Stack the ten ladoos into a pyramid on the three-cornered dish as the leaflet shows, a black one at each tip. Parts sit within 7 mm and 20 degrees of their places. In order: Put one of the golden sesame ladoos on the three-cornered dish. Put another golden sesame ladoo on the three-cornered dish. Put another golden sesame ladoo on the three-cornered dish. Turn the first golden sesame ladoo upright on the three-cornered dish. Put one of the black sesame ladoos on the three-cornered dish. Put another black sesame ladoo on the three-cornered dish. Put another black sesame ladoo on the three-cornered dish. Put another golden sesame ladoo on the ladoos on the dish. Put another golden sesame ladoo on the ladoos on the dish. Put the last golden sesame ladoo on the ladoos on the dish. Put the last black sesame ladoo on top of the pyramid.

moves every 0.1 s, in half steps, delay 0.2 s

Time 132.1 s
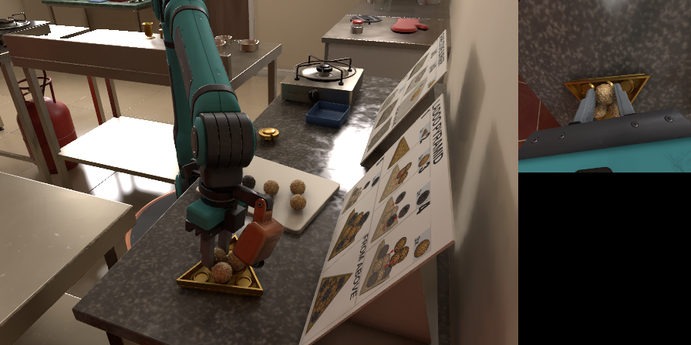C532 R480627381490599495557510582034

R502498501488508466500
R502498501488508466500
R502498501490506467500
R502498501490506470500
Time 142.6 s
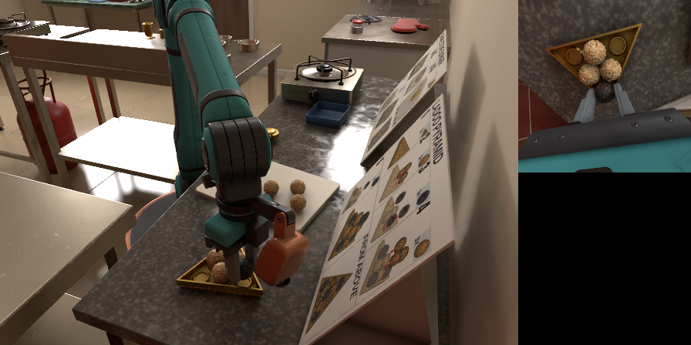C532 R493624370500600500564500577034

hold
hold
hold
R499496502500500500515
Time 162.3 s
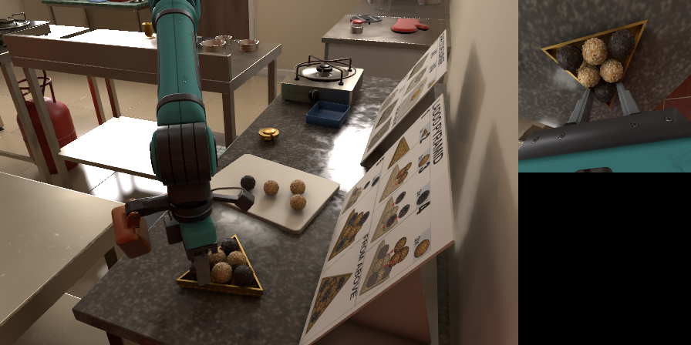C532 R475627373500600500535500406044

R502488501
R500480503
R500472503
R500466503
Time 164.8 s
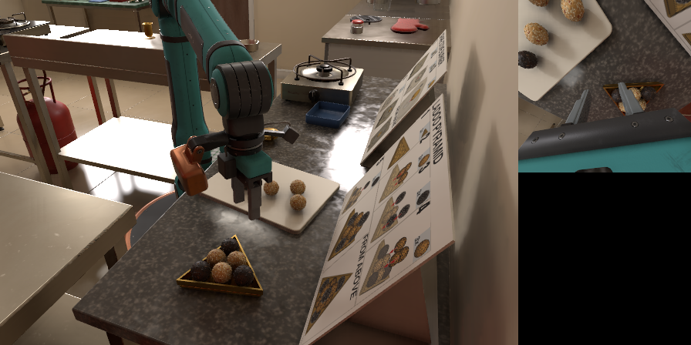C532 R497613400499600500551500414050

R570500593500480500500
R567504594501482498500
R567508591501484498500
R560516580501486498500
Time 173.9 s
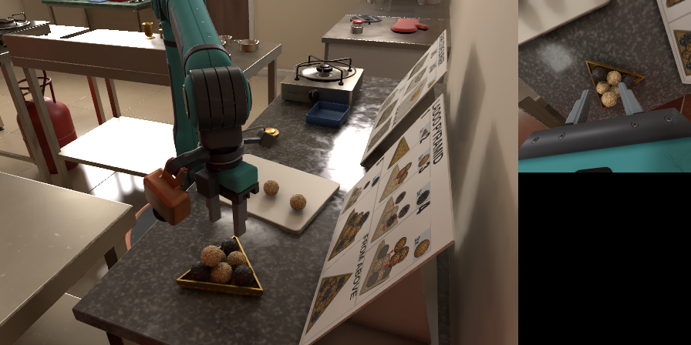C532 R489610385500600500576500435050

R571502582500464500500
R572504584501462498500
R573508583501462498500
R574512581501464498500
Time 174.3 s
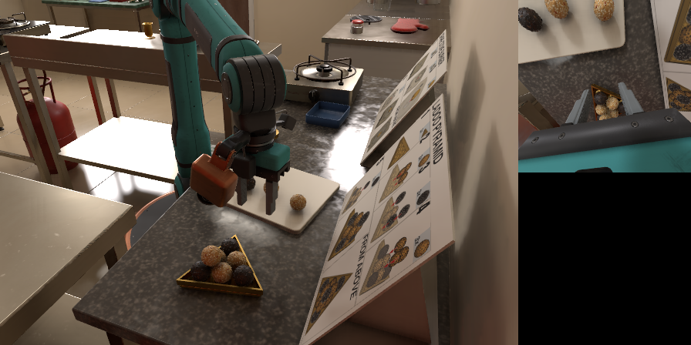C532 R501610398499600499588500452050

R572516577501466498500
R567518574500470497500
R556522565500476497500
R545528554501482498500
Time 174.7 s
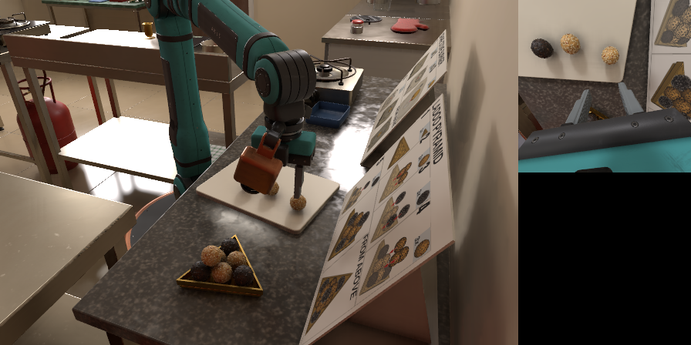C532 R514612412500600500596500473050

R529534535
R515538516500494500500
R505536506
R500532503
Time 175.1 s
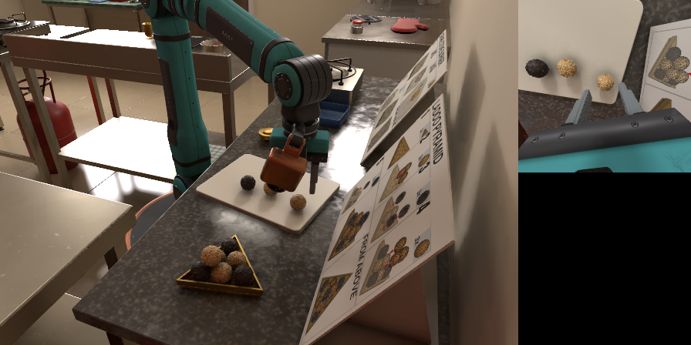C532 R521618420500600500598500482050

R499526502
R499520502
R499516502
R499514502
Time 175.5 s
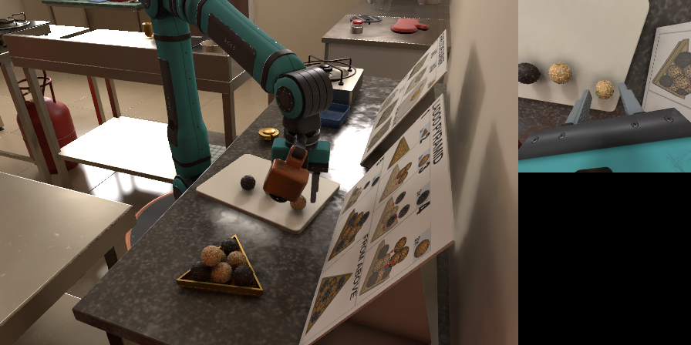C532 R522624421500600500599500483050

hold
hold
hold
hold
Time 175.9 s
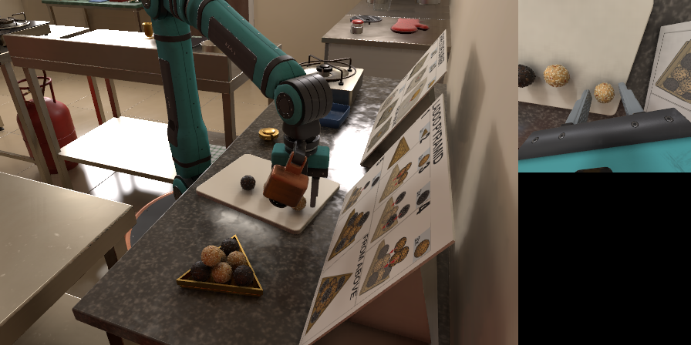C532 R522626421500600500599500483050

R497498500500500500496
hold
R499498502500500500496
hold
R499498502500500500496
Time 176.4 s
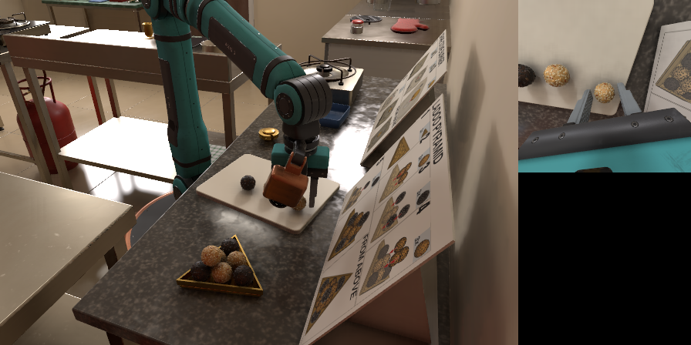C532 R521626421500600500599500483046

hold
R499498502500500500496
hold
R499496502500500500496
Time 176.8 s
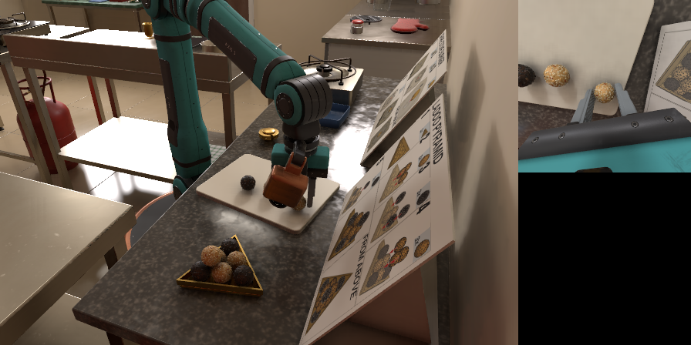C532 R521626421500600500599500483038

hold
hold
R499498502
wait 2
R499488502
R499476502
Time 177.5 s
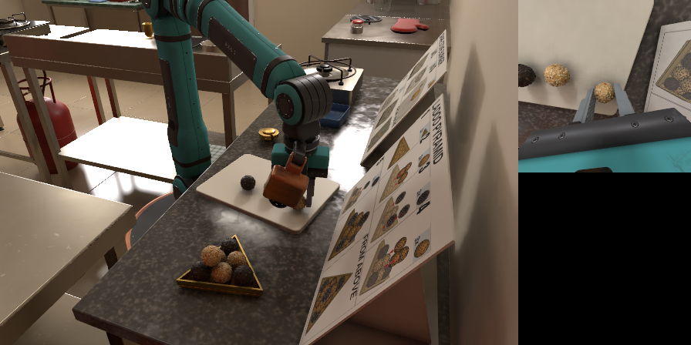C532 R521626421500600500599500483034

R499460502
R498448499
R486442485
R470444470
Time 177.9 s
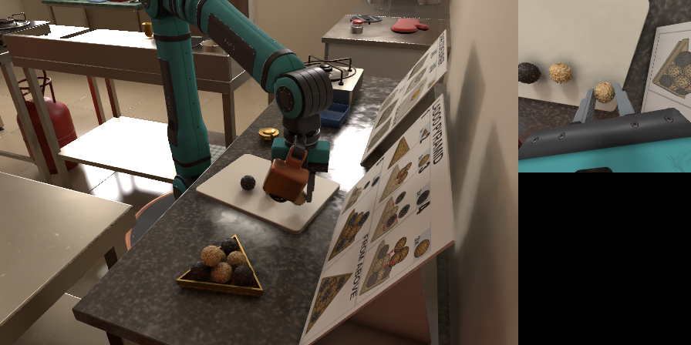C532 R521622421500600500599500483034

R453454452
R442466441
R434476435500500500500
R431482432
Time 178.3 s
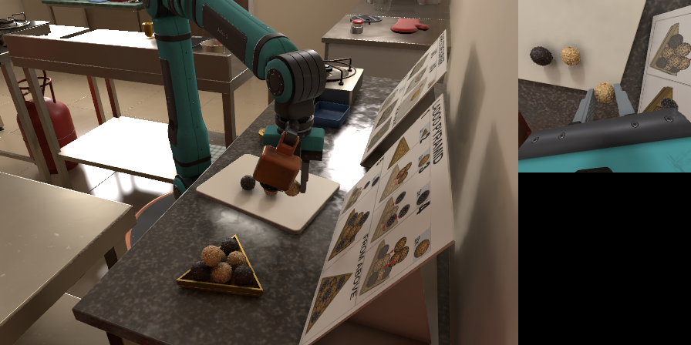C532 R516613415500600500599500483034

R431486432
R432490431
R432494431
R432498431
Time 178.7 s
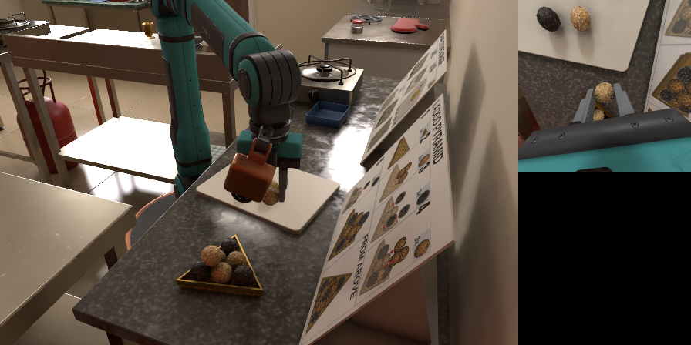C532 R505610403501600500599499483034

R434498432
R440504437
R448508446
R458512456
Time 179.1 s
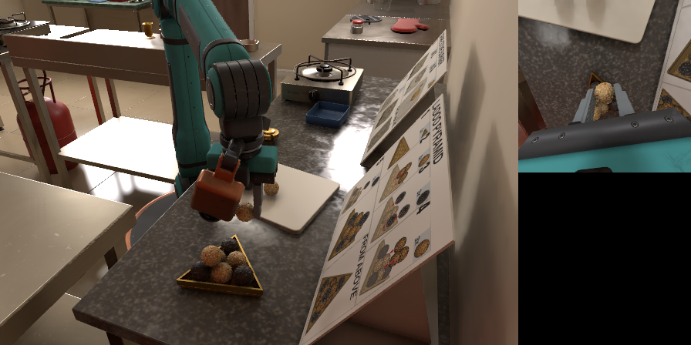C532 R493610390501600500599499483034

R472522471
R485528484
R494530495
R498530499
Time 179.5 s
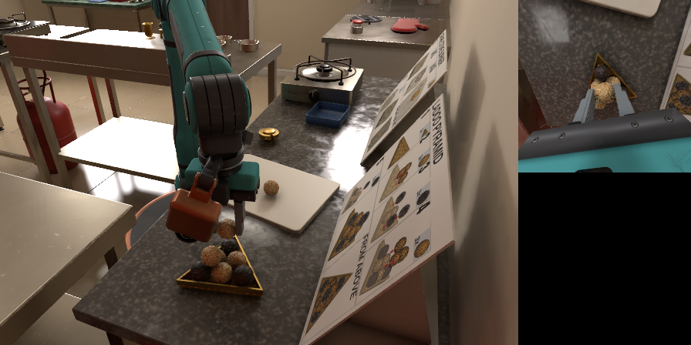C532 R487613383500600500599500483034

R500524500
R500520500
R500514503
R500512503
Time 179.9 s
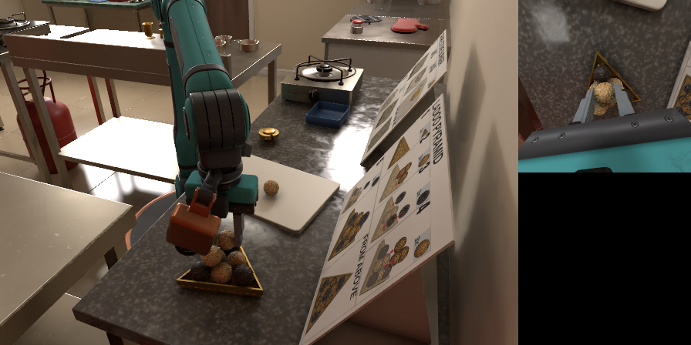C532 R486618382500600500599500483034

hold
hold
hold
hold
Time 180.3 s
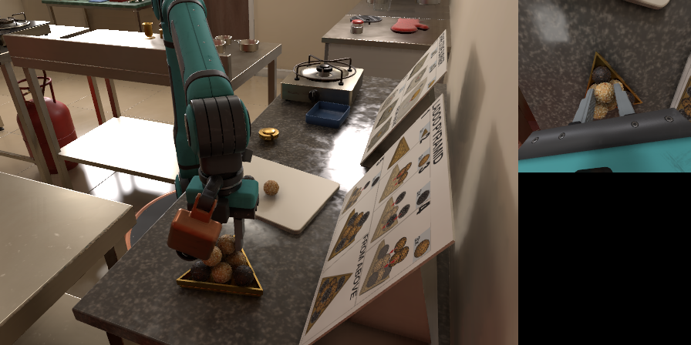C532 R486620382500600500599500483034

R499500502500500500515
R499500502500500500510
hold
hold
hold
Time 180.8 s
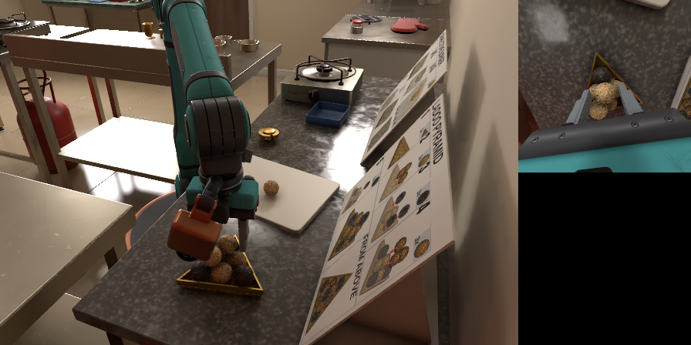C532 R486621382500600500599500483044

R500494503
R500488503
R499482502
R499476502
R499470502
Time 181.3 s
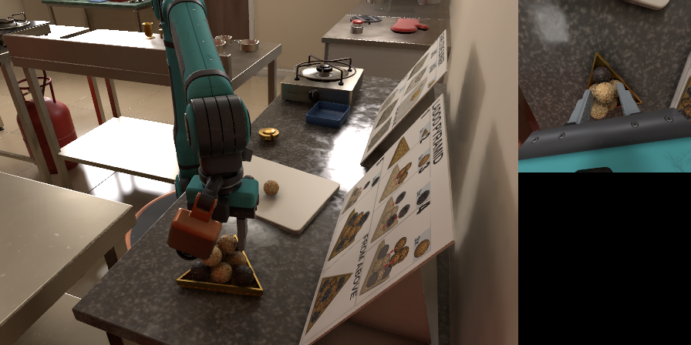C532 R486620382500600500599500483044

R500466503
R500466503
R500470503
R502478501
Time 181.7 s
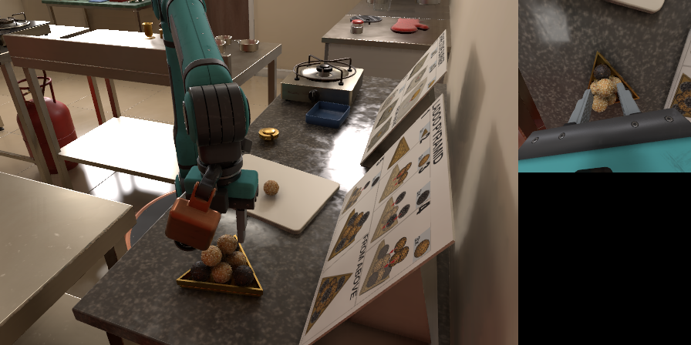C532 R486615382500600500599500483044

hold
hold
R499498502
hold
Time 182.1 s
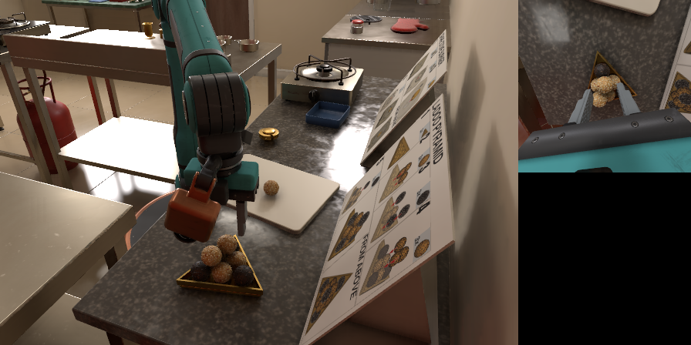C532 R487612382500600500599500483044

R499498504
R504492515500496500500
R511488528500490500506
R518486546498482499500
R524490561498474499500
R527492571500466500500
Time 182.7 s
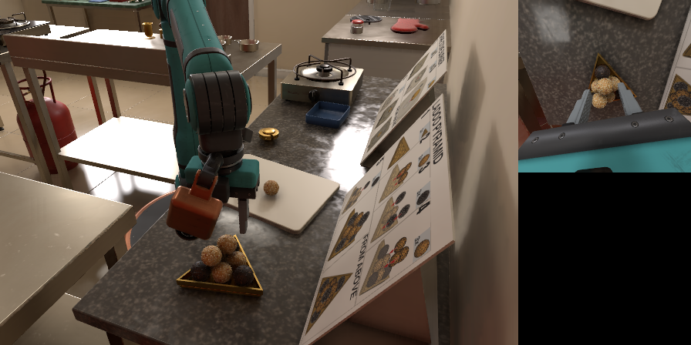C532 R487611384500600500599500485050

R529494575500460500500
R529496575500456500500
R527498573500456500500
R526500572501456498500
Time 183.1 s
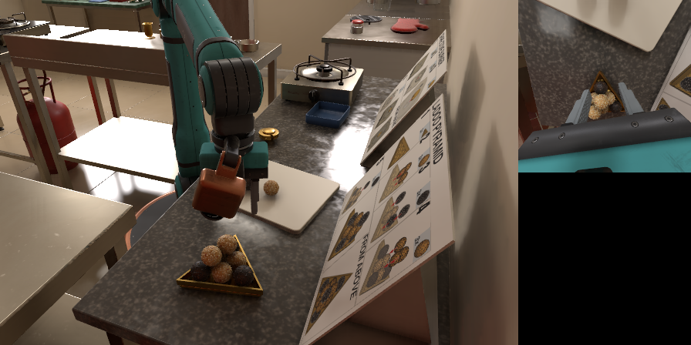C532 R492610395500600500600500504050

R527500571501456498500
R525500569501456498500
R526500568500456500500
R525504567500456500500
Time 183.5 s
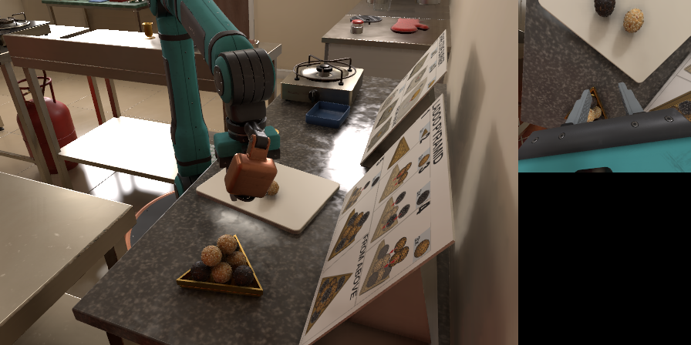C532 R496610408500600500595500531050

R528508566500456500500
R528514572501456498500
R530518576501458498500
R529522575501462498500
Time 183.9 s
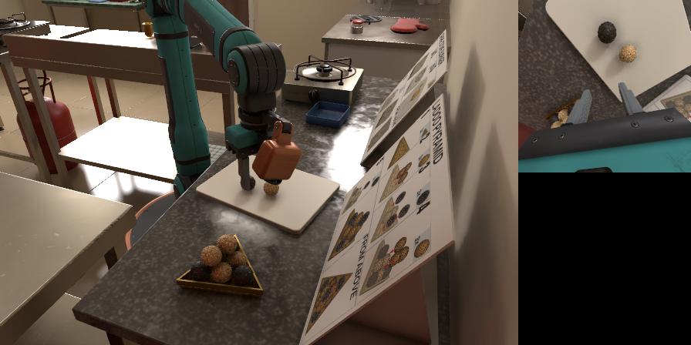C532 R501611419500600500584500555050

R526530565500468500500
R518536546500478500500
R509540527501488498500
R502538511501494498500
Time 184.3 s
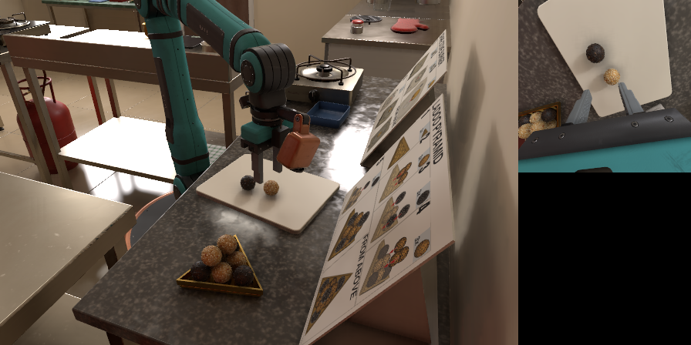C532 R506615432500600500568500573050

R499532504
R498526503
R498522503
R499516502
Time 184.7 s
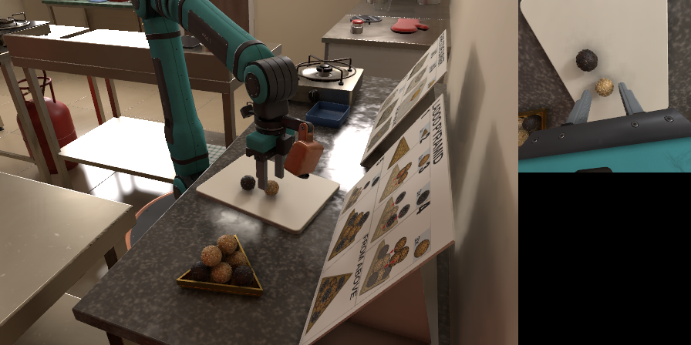C532 R507622435500600500564500577050

R499512502
hold
R499502502
hold
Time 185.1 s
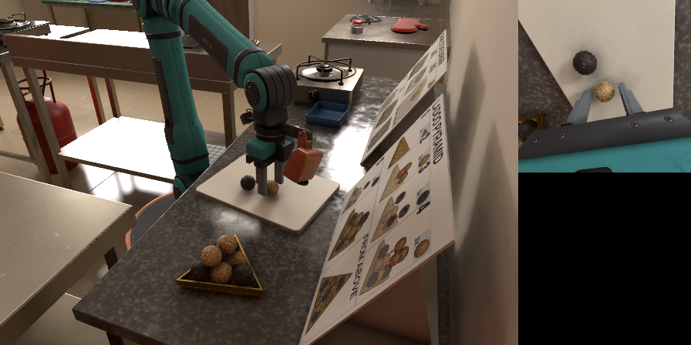C532 R507626435500600500564500577050

hold
R499498502500500500496
hold
R499498502500500500496
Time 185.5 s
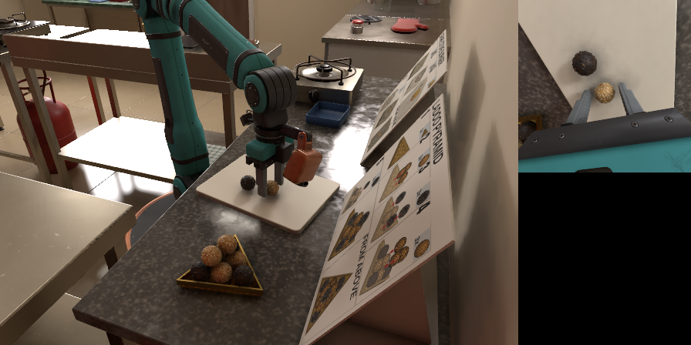C532 R507626435500600500564500577048

hold
R500498500500500500496
hold
R499498502500500500496
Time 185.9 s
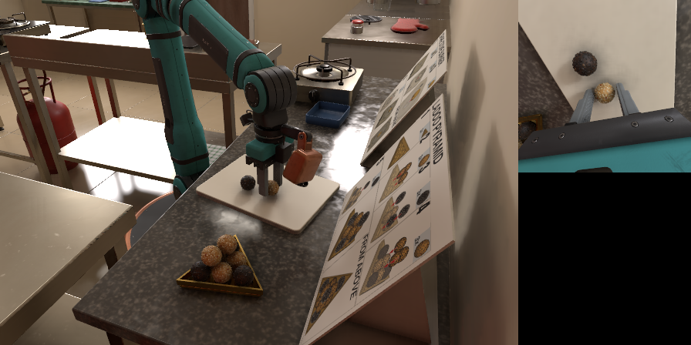C532 R507626435500600500564499577038

hold
R499498502498500499496
hold
hold
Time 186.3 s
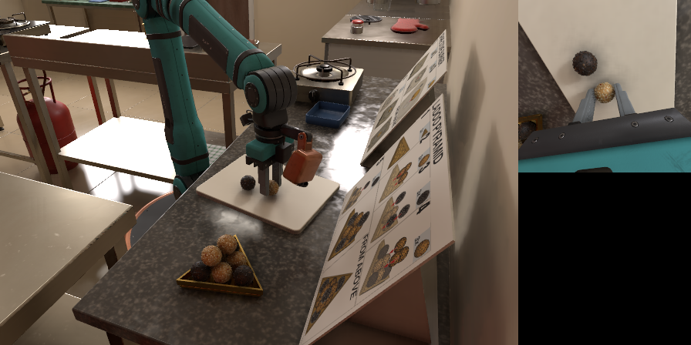C532 R506626435500600500564499577034

hold
R500488503
R500476503
R499460502
R497448498
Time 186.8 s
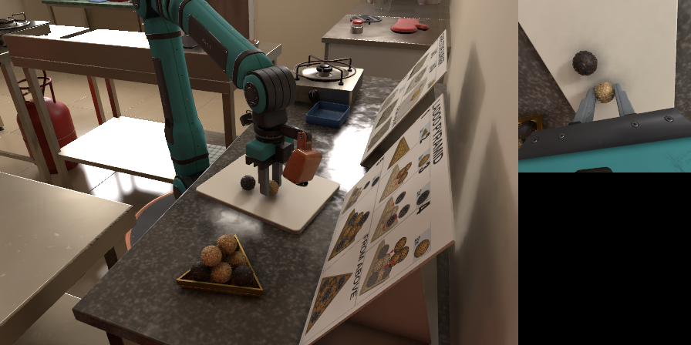C532 R507626435501600500564500577034

R495440484
R491438466
R485446444
R480458427
